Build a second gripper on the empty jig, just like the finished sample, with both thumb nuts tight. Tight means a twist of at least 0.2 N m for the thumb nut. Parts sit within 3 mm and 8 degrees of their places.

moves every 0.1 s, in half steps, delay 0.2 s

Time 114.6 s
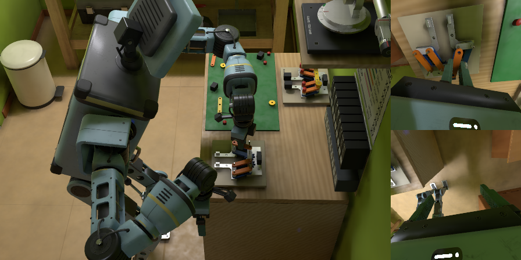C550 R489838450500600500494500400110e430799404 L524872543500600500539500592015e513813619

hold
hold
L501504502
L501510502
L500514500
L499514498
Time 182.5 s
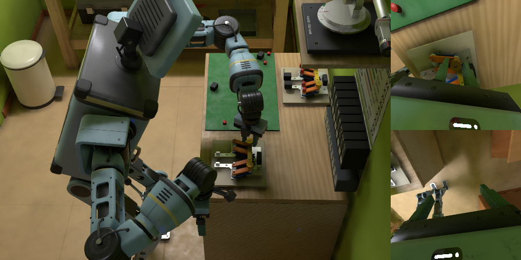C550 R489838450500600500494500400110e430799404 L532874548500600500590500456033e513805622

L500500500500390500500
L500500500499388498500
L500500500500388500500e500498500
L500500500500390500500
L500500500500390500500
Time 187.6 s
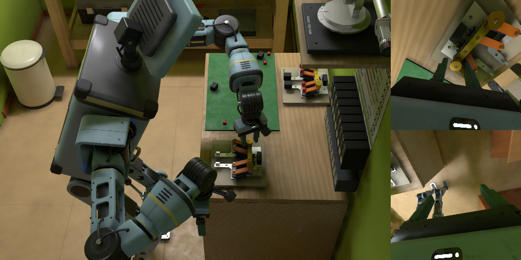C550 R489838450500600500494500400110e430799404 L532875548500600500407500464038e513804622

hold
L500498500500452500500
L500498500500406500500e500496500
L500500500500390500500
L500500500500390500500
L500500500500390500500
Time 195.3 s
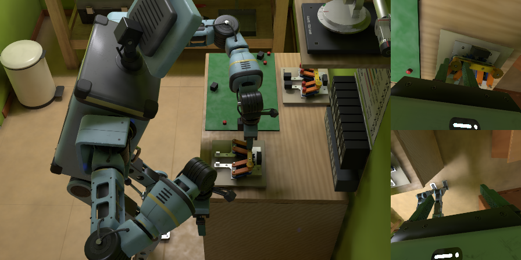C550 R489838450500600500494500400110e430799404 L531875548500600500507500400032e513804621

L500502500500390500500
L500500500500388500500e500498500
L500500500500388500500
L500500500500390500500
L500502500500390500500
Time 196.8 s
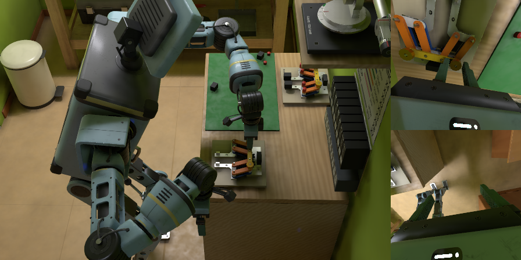C550 R489838450500600500494500400110e430799404 L532875548500600500493500600032e513807622

L500500500500388500500
L500500500500388500500
L500500500500390500500
L500500500500398500468
L500500500500434500500
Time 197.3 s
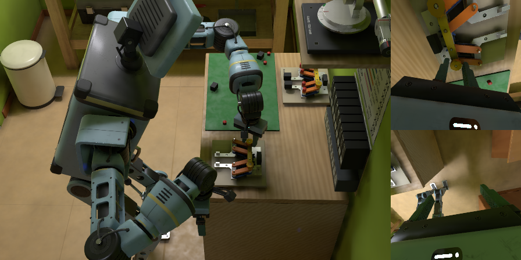C550 R489838450500600500494500400110e430799404 L532875548500600500415500553032e513808622

L500500500
hold
hold
hold
L500502500500546500500e502490499
L500502500500592500500
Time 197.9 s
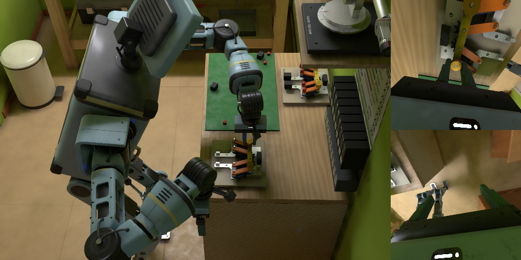C550 R489838450500600500494500400110e430799404 L532875548500600500400500506024e513809622

L500502500500610500500
L500502500500612500500
L500504500500612500500
L500504500500610500500
L500504500500610500500
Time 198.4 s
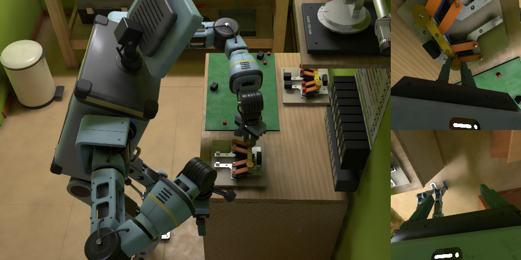C550 R489838450500600500494500400110e430799404 L532875548500600500432500573024e513807622

L500504500500612500500e501492497
L500504500500612500500
L500504500500612500500
L500504500500612500500
L500504500500612500500
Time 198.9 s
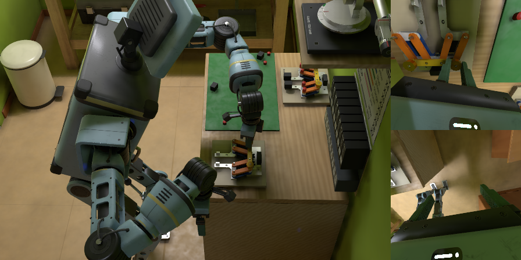C550 R489838450500600500494500400110e430799404 L532875548500600500539500592024e513806622

L500504500500610500500
L500504500500610500500
L500504500500612500500e499492498
L500504500500612500500
L500502500500612500500
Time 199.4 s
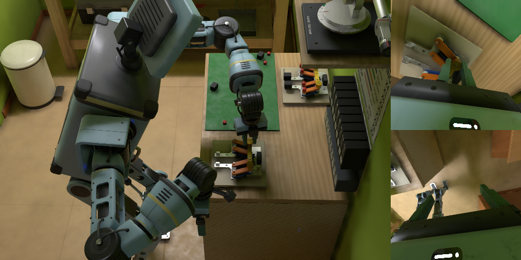C550 R489838450500600500494500400110e430799404 L532875548500600500597500523024e513806622

L500502500500612500500
L500502500500610500500
L500502500500610500500
L500502500500612500500
L500502500500612500500
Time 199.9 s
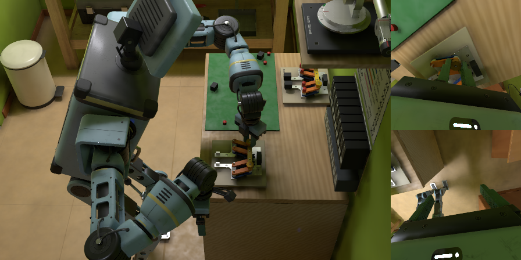C550 R489838450500600500494500400110e429798404 L532875548500600500561500420024e513805622

L500502500500612500500e501492497
L500502500500612500500
L500502500500610500500
L500502500500610500500
L500502500500612500500
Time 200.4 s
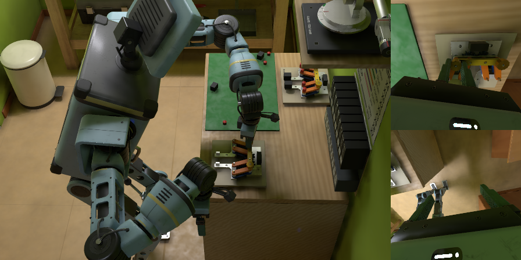C550 R489838450500600500494500400110e429799404 L532875548500600500461500408024e513803621

L500502500500604500514
L500502500500564500508
L500502500500524500500
hold
hold
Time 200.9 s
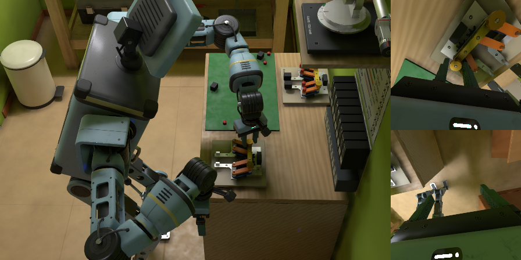C550 R489838450500600500494500400110e429799404 L531875548500600500407500463032e513804621

hold
L500500500500452500500
L500500500500406500500e500496500
L500498500500388500500
L500498500500388500500
L500500500500388500500
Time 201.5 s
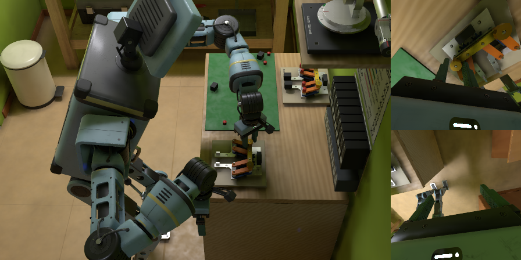C550 R489838450500600500494500400110e429799404 L531875548500600500417500444032e513804621

L502500499500388500500
L500500500500388500500e500498500
L500500500500388500500
L500500500500388500500
L500500500500388500500
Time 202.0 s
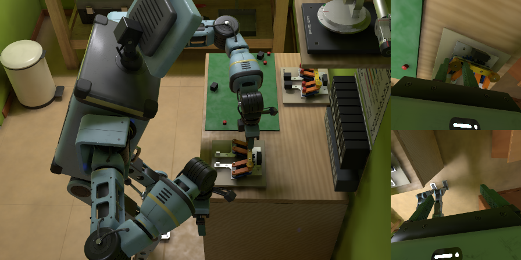C550 R489838450500600500494500400110e429799404 L532875548500600500518500402032e513804621

L500500500500388500500
L500500500500388500500
L500500500500388500500e501498502
L500500500500390500500
L500500500500390500500
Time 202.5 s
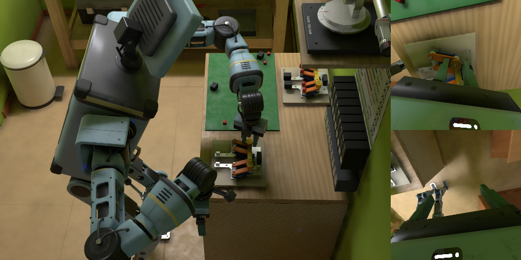C550 R489838450500600500494500400110e429799404 L532875548500600500595500467032e513805622

L500500500500388500500
L500500500500388500500
L500500500500388500500
L500500500500388500500e499498498
L500500500500388500500
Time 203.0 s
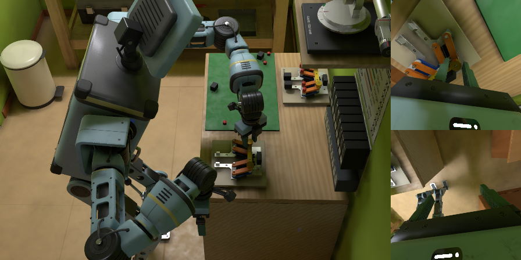C550 R489838450500600500494500400110e430799404 L532875548500600500575500566032e513806622

L500500500500388500500
L498502501500388500500
L500500500502388499500
L500500500500388500500e501500497
L500500500500388500500
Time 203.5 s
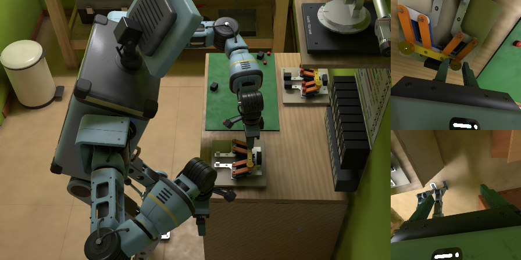C550 R489838450500600500494500400110e429798404 L532875548500600499480501598032e513807622

L500500500500396500468
L500500500500436500500
L498500501500478500500
hold
hold
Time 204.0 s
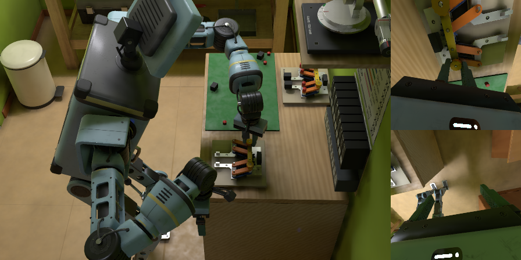C550 R489838450500600500494500400110e430799404 L532875548500600500411500545025e513808622

L500500500
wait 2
L500500500500546500500
L500500500500592500500
L500500500500608500500
L500500500500608500500
L500502500500610500500e501490497
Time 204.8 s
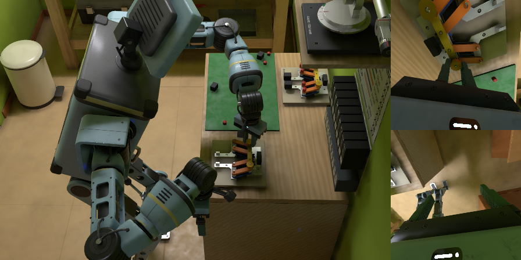C550 R489838450500600500494500400110e430799404 L532875548500600500430500571025e513807622

L500502500500610500500
L500502500500610500500
L500502500500610500500
L500502500500610500500
L500502500500610500500
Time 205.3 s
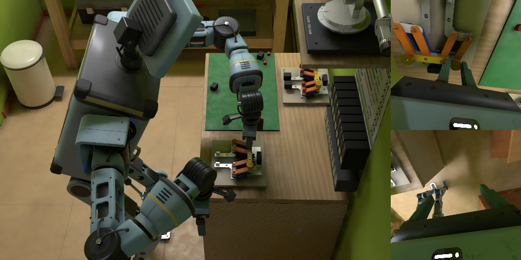C550 R489838450500600500494500400110e429799404 L532875548500600500524500597025e513806622

L500502500500610500500
L500502500500612500500
L500502500500612500500e501492497
L500502500500610500500
L500502500500610500500
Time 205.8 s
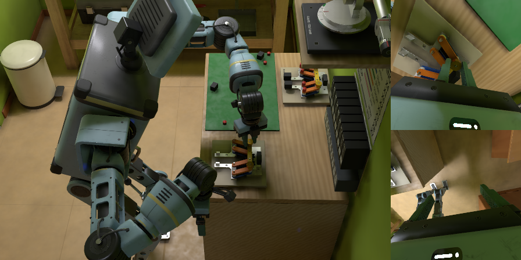C550 R489838450500600500494500400110e429799404 L532875548500600500596500528025e513806622

L500502500500610500500
L500502500500612500500
L500502500500606500500
L500500500500566500500
hold
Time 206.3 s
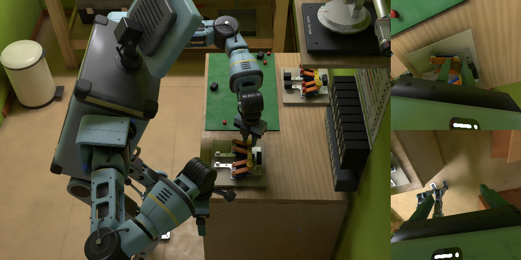C550 R489838450500600500494500400110e430799404 L532875548500600500573500432025e513805622

hold
hold
L500500500500502500514
L500500500500502500510
hold
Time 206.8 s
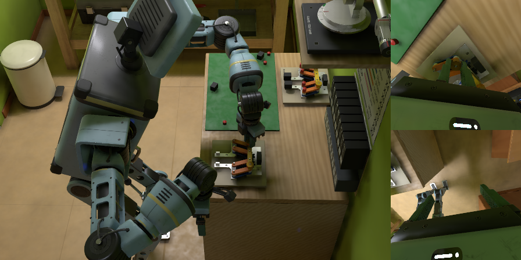C550 R489838450500600500494500400110e430799404 L532875548500600500552500414024e513805622

hold
L500490500500502500500
L499468503
L488460522500514500500
L468472554500536500500e491472562
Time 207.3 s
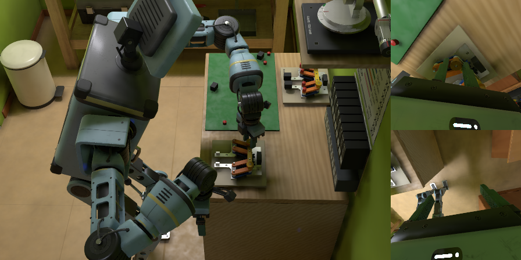C550 R489838450500600500494500400110e430799404 L531874548500600500551500414034e513804622

L454492582500554500493
L448506593500562500500
L445516597500564500500
L444518595501564502500
L449524586501556502500
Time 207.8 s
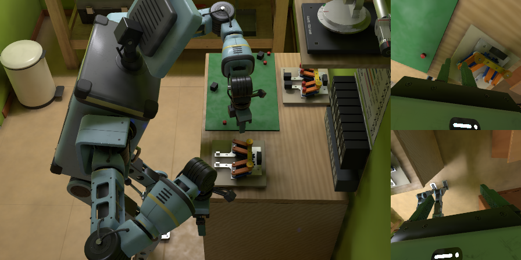C550 R489838450500600500494500400110e430799404 L522869564501600500517500401027e510799639

L457536570501546502500
L472544546500530500500e477514538
L490544522500514500500
L498530505
L500514500
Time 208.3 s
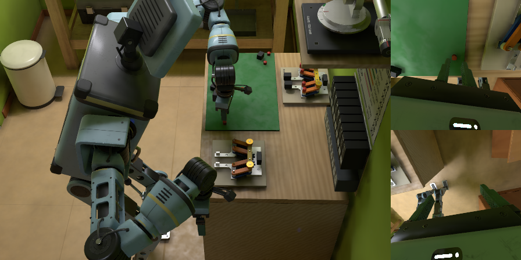C550 R489838451500600500494500400110e430799404 L511876583500600500472500404027e500802658

hold
hold
L500512500
L499526498
L499530498
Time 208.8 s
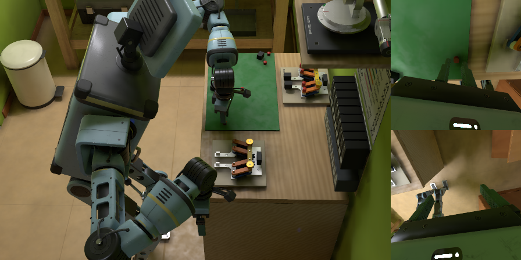C550 R489838450500600500494500400110e430799404 L510881585500600500469500405027e500804658

L500526500
L500516500
hold
hold
L500500500500500500474
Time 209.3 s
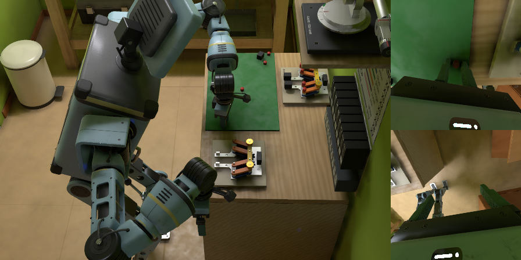C550 R489838450500600500494500400110e430799404 L510888585500600500469500405027e501808657

hold
hold
hold
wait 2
L500474500
L500448496
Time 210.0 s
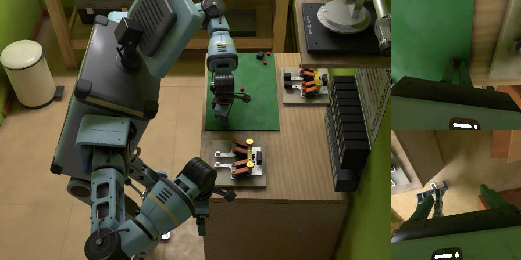C550 R489838450500600500494500400110e430799404 L510888585500600500469500405014e501808657

L504432468502508499500
L505432435502516499500e534460441
L508448404501522502500
L509466386501526502500
L509476380500526500500
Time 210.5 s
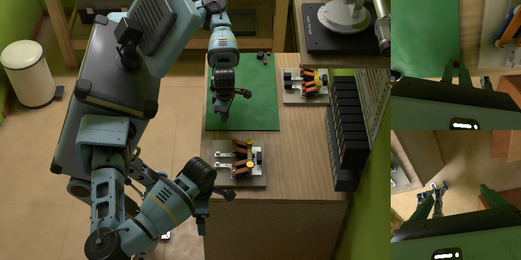C550 R489838451500600500494500400110e430799404 L510876580501600500465500406014e504801652

L510476379497526499500
L510476379497528499500
L510476377499528498500e510488379
L510476377500528500500
L510480383500526500500
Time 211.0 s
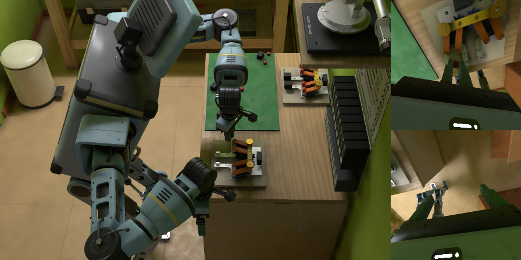C550 R489838450500600500494500400110e430799404 L513867546500600500442500419014e513799622

L506504411499520498500
L504526442497512499500
L505534474497506499500
L502534495
L501532502
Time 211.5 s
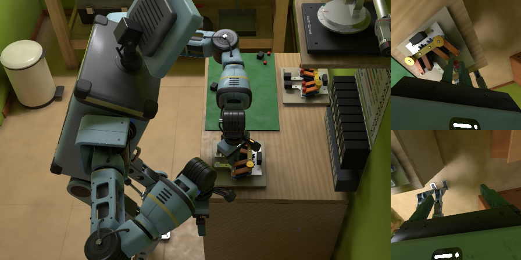C550 R489838450500600500494500400110e430799404 L515865520500600501427500432014e512800595

L499528503
L500516500
hold
hold
hold
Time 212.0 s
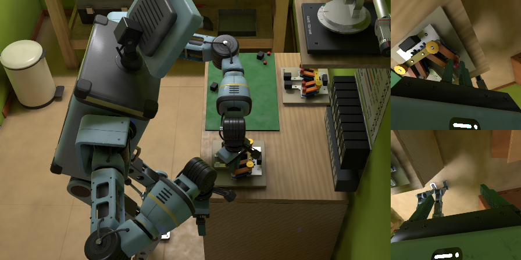C550 R489838450500600500494500400110e430799404 L516873518500600500426500433014e512804594

L499504503
L499510503
L501514502
L500516500
hold
hold
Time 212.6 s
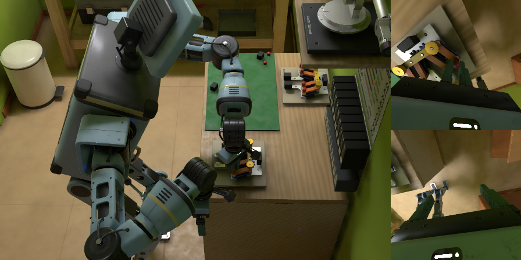C550 R489838450500600500494500400110e430799404 L516875518500600500426500433014e512805594

hold
L500510500
L500520500
L500520500
hold
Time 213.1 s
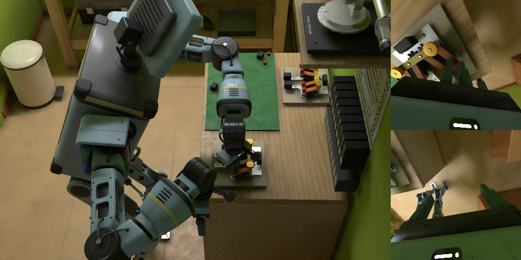C550 R489838450500600500494500400110e430799404 L516877518500600500426500433014e511806594

hold
L500512500
L500506500
L500498500
L500492500
hold
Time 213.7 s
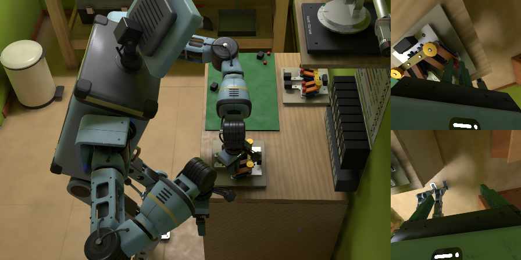C550 R489838450500600500494500400110e430799404 L516877518500600500426500433014e511806594

hold
L498496501
hold
hold
L500502500
L500506500500500500515
